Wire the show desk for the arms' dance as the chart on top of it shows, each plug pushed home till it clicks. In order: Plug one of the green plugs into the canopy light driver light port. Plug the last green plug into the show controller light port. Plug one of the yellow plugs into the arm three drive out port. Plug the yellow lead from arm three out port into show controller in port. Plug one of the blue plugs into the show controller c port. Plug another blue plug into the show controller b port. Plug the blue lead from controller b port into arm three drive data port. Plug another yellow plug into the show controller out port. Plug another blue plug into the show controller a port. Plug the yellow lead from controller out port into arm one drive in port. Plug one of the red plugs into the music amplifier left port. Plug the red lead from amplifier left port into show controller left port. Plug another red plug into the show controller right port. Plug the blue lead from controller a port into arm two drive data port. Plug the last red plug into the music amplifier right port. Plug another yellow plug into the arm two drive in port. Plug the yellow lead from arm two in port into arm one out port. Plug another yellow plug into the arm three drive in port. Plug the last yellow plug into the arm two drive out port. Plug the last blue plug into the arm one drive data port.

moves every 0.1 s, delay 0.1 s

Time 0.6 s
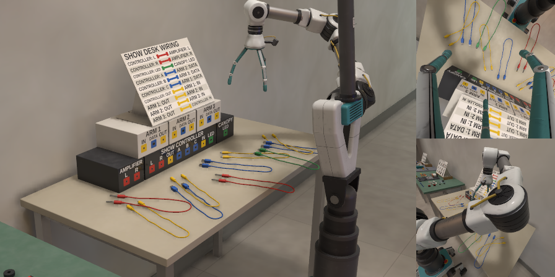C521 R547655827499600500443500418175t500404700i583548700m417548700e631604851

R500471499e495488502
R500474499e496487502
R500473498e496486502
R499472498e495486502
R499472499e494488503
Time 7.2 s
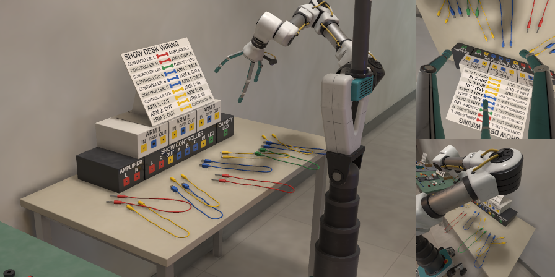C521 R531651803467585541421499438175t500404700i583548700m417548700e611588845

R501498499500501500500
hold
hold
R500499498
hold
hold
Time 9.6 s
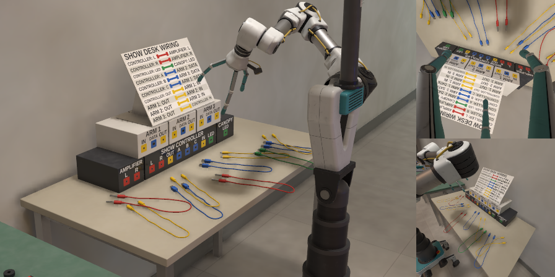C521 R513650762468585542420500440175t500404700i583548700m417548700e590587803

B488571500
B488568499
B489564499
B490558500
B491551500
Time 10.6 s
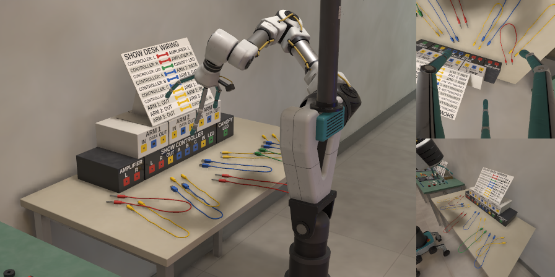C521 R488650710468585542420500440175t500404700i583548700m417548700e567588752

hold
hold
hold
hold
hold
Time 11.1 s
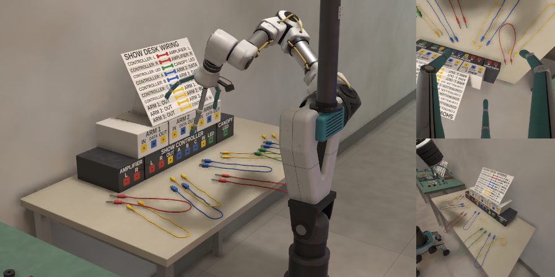C521 R488650711468585542420500440175t500404700i583548700m417548700e567588752

hold
hold
hold
hold
Rt500504500i497498500m503498500
Rt500506500i493496501m507496501
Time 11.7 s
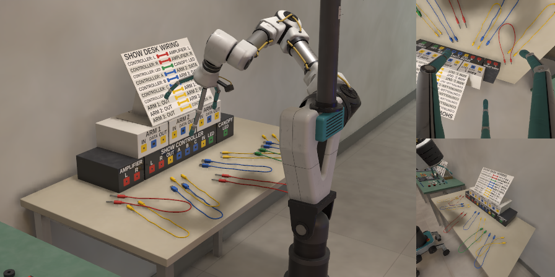C521 R488650710468585542420500440175t500405700i582547700m418547700e566587751

Rt500522506i481489506m519489506
Rt500522505i481489505m519489505
Rt500522504i481489504m519489504
Rt500516501i480489502m520489502
Rt500513500i480489501m520489501
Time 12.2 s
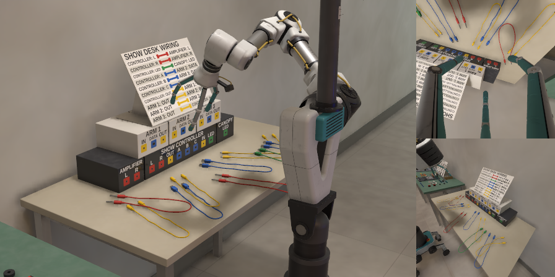C521 R488650710468585542420500440119t500434705i557533706m443533706e567587752

Rt500511499i481489500m519489500
Rt500509499i481489499m519489499
Rt500509498i481489498m519489498
Rt500508498i481489497m519489497
Rt500508498i482489496m519489496
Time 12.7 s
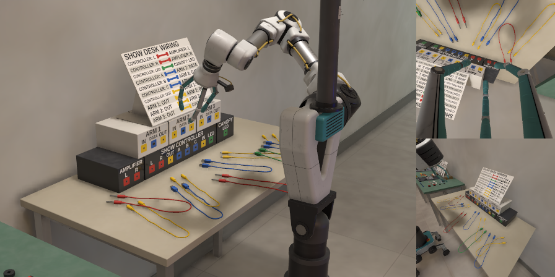C521 R488650710468585542420500440056t500453703i524514705m476514705e567587752

Rt500508497i484491495m516491495
Rt500508497
R501500502
R502503508i499499500m501499500
R503506519
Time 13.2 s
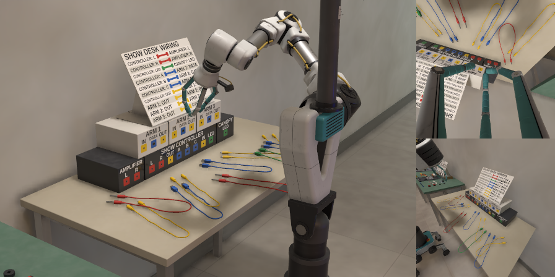C521 R488650711468585542420500440020t500464700i506504699m494504699e567588752

R504510529
R506513540500499500500
R508517549501497500500
R509519556501496501500
R510521560501496501500e552534523
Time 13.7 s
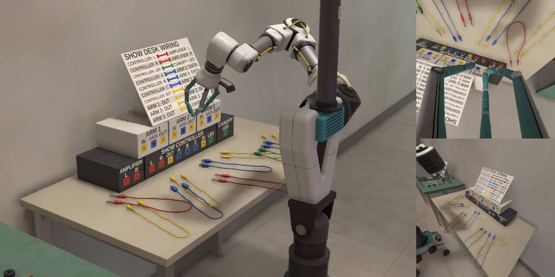C521 R490656728467585541421500438020t500464699i506503700m494503700e580598761

R511522562501496501500e555535520
R513523562501496501500e557534516
R517525560501495501500e558535512
R520526559501495501500
R524527557502495501500
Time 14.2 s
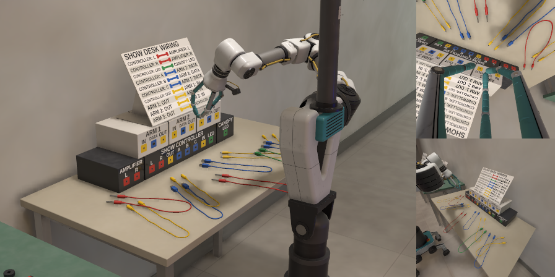C521 R494665751464584540425499434020t500464699i506503700m494503700e597609767

R527528555502495501500
R531530553501494501500
R533530551501494501500
R536531549501494501500
R538532547502494501500
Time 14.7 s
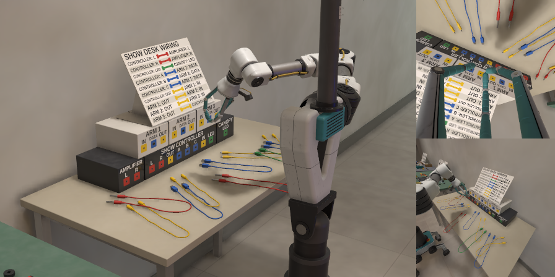C521 R505678774460584537431499428020t500464699i506503700m494503700e621622767

R540532545502494501500
R542532544502494501500
R542532543501494501500
R543533542501494501500
R543533542501495501500
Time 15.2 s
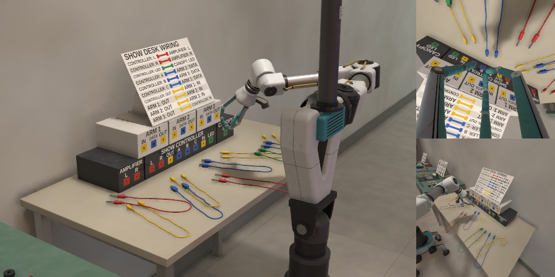C521 R521691793456583535437500422020t500464699i506503700m494503700e643631760

R543533542501495501500
R543532542501495501500
R543532542501495501500e524507482
R543532542501495501500e518507485
R543533542501495501500e514507489
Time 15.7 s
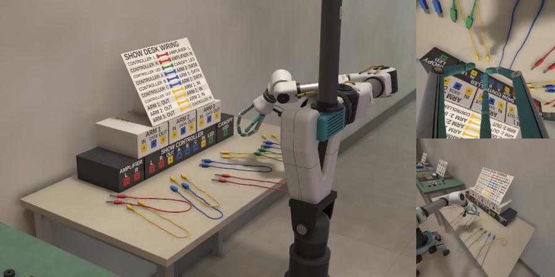C521 R538705811452582532444499417020t500464699i506503700m494503700e656634752

R542532542501495501500
R542531541501496500500
R539529537501497500500
R534525533501498500500
R527520526501498500500
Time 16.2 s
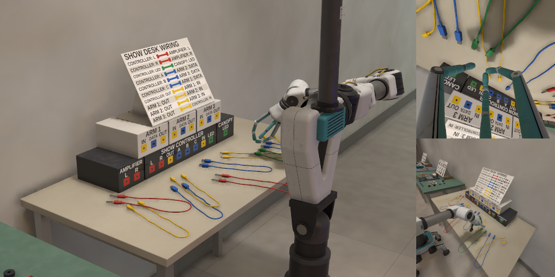C521 R555719828449581529449499414020t500464699i506503700m494503700e660636749

R521514520
R514509512
R508504506
hold
hold
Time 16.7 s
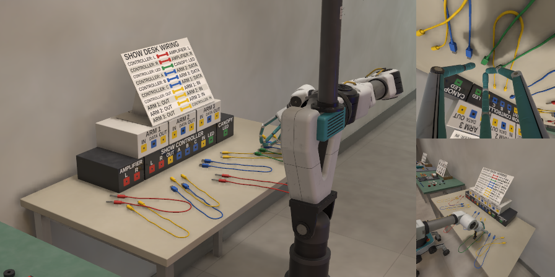C521 R562725836449581529450500413020t500464699i506503700m494503700e659636750

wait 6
R499498498
hold
hold
hold
R500504498
R500509497500499500500
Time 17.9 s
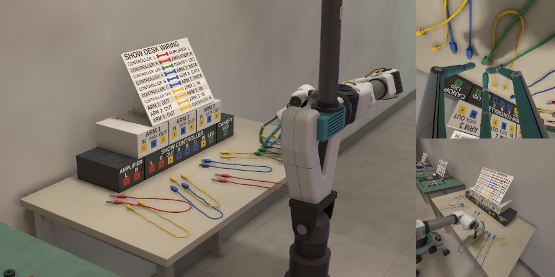C521 R562725836449581529450500413020t500464699i506503700m494503700e659636750

R500516497500498500500
R499518497
R500518498
R499515498501499500500
R500512498
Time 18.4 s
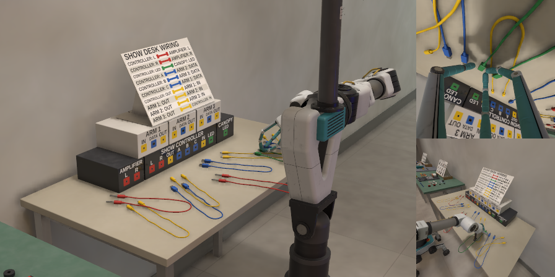C521 R561731835448581528452500412020t500464699i506503700m494503700e657636752

R500510498
hold
hold
R499503499
hold
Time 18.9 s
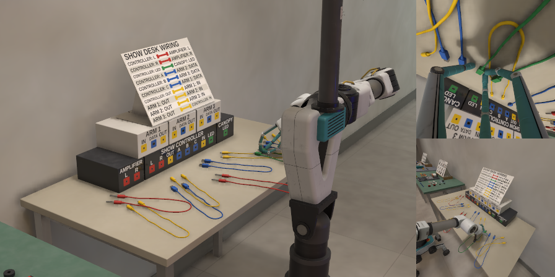C521 R562734835448581528452500412019t500464699i501503698m492503700e656636753

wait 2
Rt500505500i500498502m507498499
hold
Rt500505500i500498502m508497499
Rt500505500i499498501m509497498
Rt500505500i499498501m510497498
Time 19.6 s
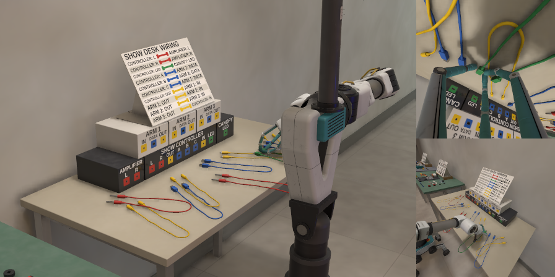C521 R562734835448581528452500412013t500471700i500501698m492502702e656636753

Rt500505500
Rt500505500
Rt500506499i495496498m515494494
Rt500518494i481487490m530486485
Rt500528489i468480480m543478475
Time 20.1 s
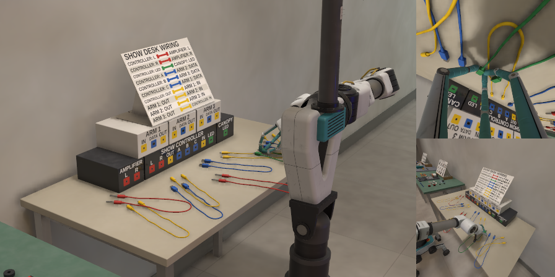C521 R562734835448581528452500412009t500477699i499501698m492501702e656636753

Rt500530488i466479478m545477472
hold
hold
Rt500527490
hold
hold
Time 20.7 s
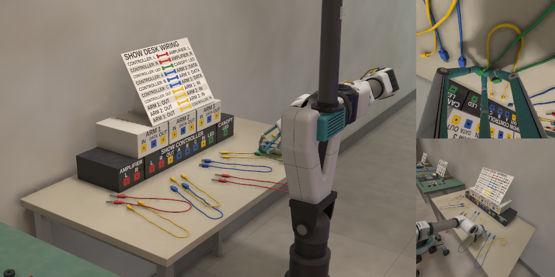C521 R562734835448581528452500412009t500479698i497502697m492500702e656636753

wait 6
R499497498
R499492498
R498484500
R495475503
R487473511500501501500
R478477521
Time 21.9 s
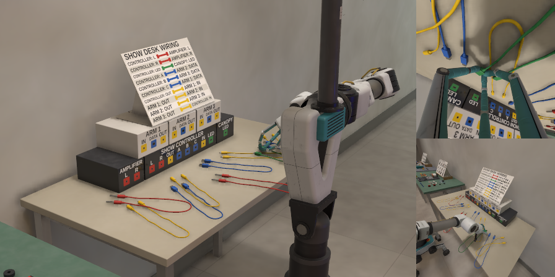C521 R561730836448581528452500412009t500479698i497502698m492500702e656636752

R468484532500502500500
R461488539e449494531
R459493541500502500500e441493530
R461496541501502500500e438494528
R465500537501502500500e439498524
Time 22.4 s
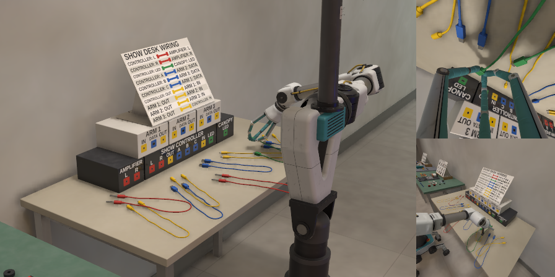C521 R549725849448581529451499413009t500479698i497502698m492500702e642634760

R469504531501502500500e443502519
R473505523
R478504516
R485502509
hold
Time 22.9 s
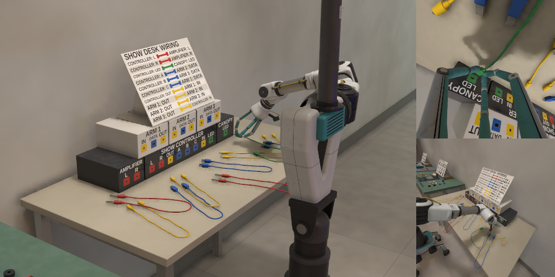C521 R535727862449580530449500414009t500479698i497502698m492500702e620634768

hold
hold
hold
hold
hold
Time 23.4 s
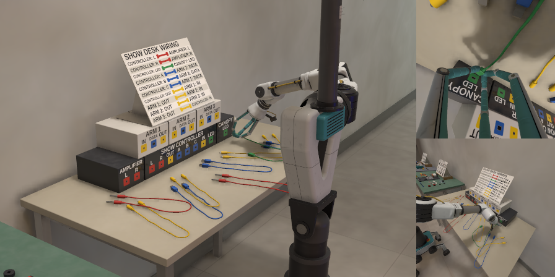C521 R534727863449580530449500414009t500479698i497502698m492500702e618634768

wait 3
R500497497
hold
hold
R501497497
hold
hold
R498498500500498500500
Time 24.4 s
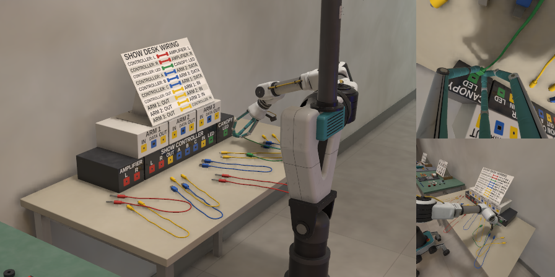C521 R534727863449580530449500414009t500479698i497502698m492500702e619634768

R494498503500496500500
R491498506500493500500
R489498507500491500500
R489499507500491500500
R489499506500492500500
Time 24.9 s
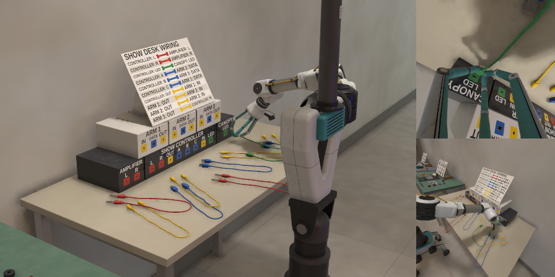C521 R531727866446580526456500410009t500479698i497502698m492500702e610637769

R490499504500494500500
R492498502
R494498500
R496497500
R496497500
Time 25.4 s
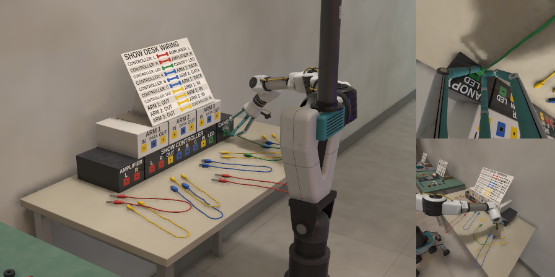C521 R527728868445580522462499408009t500479698i497502698m492500702e601641769

R495497499
R494497500
R492497500t500526491
R491497501
R490496501
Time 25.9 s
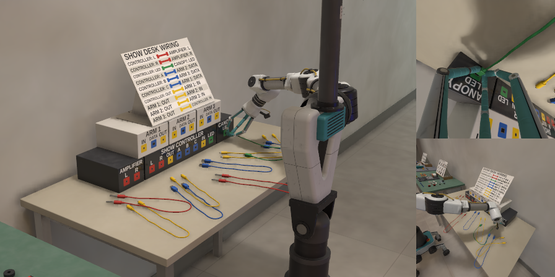C521 R527728869445581522462499408008t500481697i497503698m493502702e598642769

R488496502
R487497502
R486497501
R486498499
R485499497501499501500e472514495
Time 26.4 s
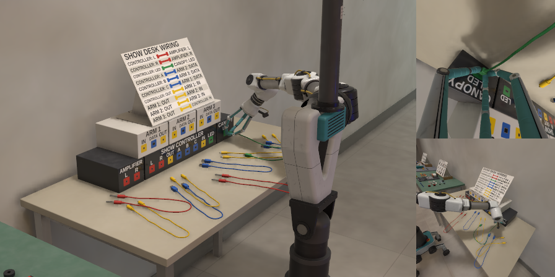C521 R525727871445581522462499408007t500482696i498504698m493503702e588644768

R488498496e479518495
R490498496501500501500e488517496
R491498496e492512498
Re495506499
hold
